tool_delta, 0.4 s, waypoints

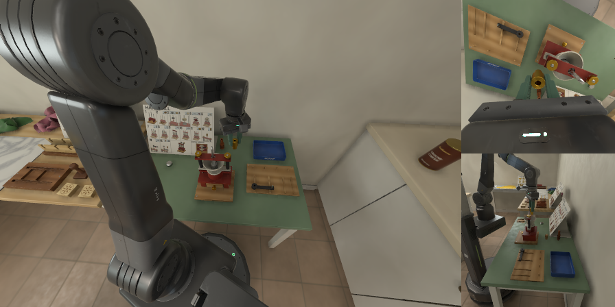R 17 472 454, 0 100 0, -93 0 -37, 27. Base. Head -61 50. Camera 776, 0 77 64, 100 0 0

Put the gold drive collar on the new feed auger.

R479595457499499493474 B500500500
